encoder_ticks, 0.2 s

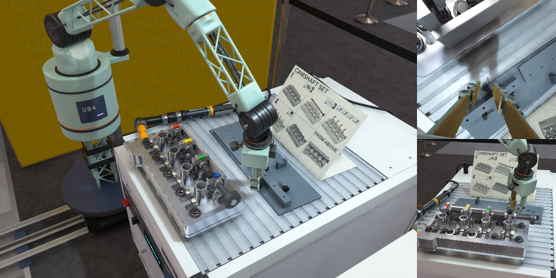R joints -21 60 77 17 48 142, 858 390 59, -15 18 -97, -71 67 23, 40. Torso joints 143. Camera 1572 -217 995, -67 39 -63, 50 87 0
1814,2734,2927,2243,2596,3661,40,143

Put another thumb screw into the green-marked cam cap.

1811,2743,2927,2243,2587,3661,40,143
